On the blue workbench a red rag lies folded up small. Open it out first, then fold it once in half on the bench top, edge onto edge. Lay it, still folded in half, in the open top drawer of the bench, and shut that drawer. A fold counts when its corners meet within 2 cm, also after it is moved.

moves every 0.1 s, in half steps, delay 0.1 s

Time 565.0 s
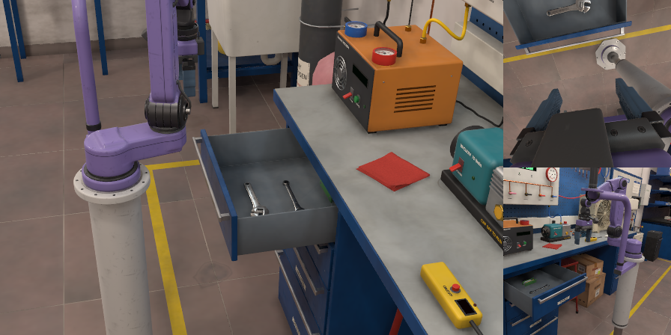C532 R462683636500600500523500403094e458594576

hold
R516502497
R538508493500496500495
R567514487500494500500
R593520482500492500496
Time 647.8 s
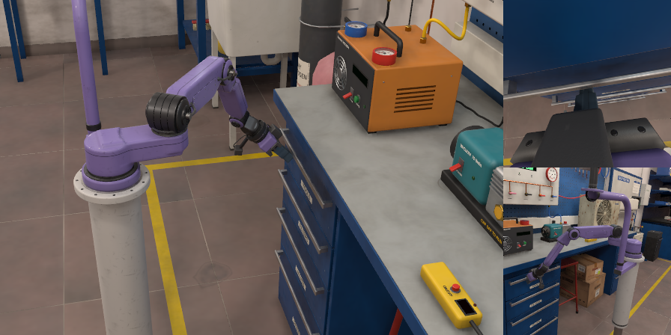C532 R535766689569570516523500403000e482673640

R461486490500500500539
R442472485498500507500
R432462483496500514540
R428452484495500522526
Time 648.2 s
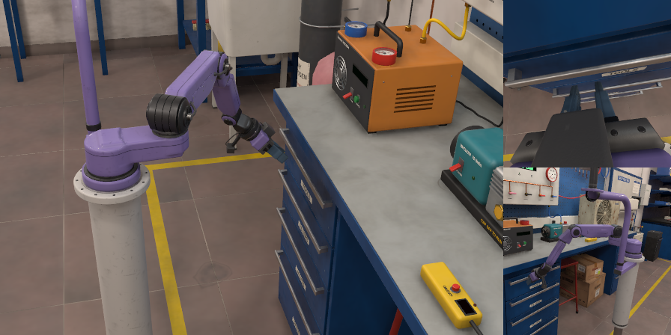C532 R527762687568572516523500403039e478667640

R432444483494500531533
R439446488492500532500
R449452487493502529509
R460462491495500522500
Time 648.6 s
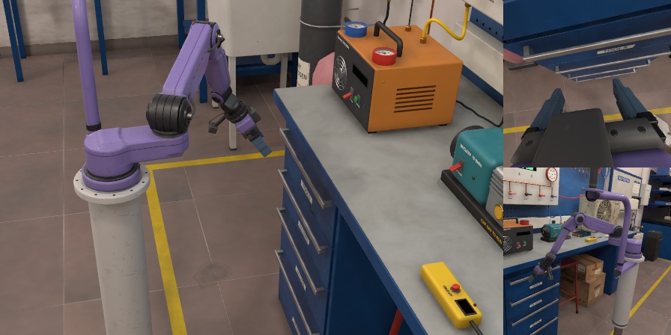C532 R511750683550586512523500403094e474643639

R475476494496500514500
R488488497496500508500
R496496498
hold
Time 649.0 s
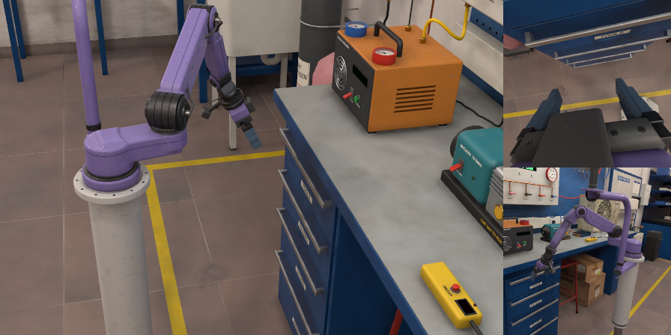C532 R506745682541590510523500403094e473638638

hold
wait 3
R503500500
hold
hold
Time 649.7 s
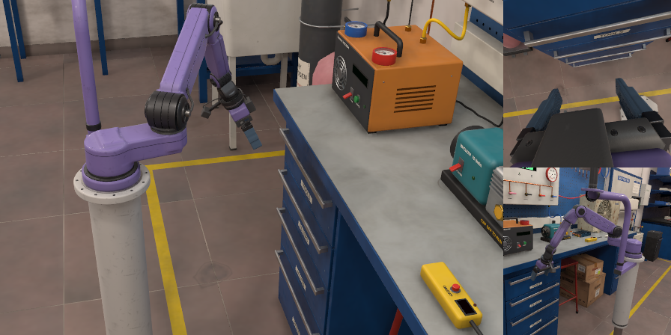C532 R506745682541591510523500403094e473638639

hold
hold
hold
hold
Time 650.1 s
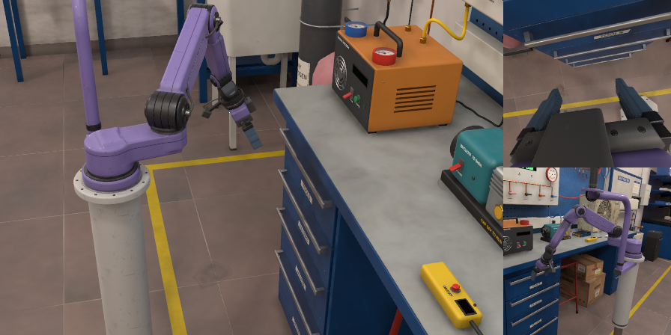C532 R506745682541591510523500403094e474638639

hold
hold
hold
hold
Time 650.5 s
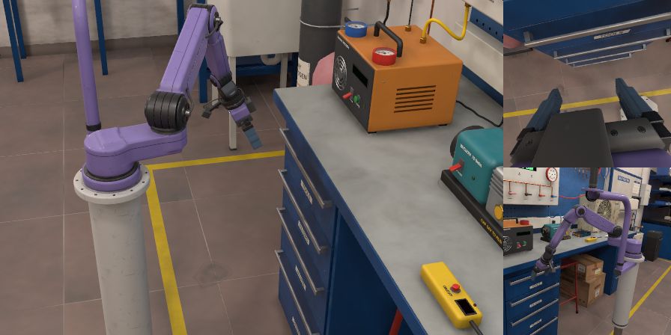C532 R506745682541591510523500403094e474638639

done
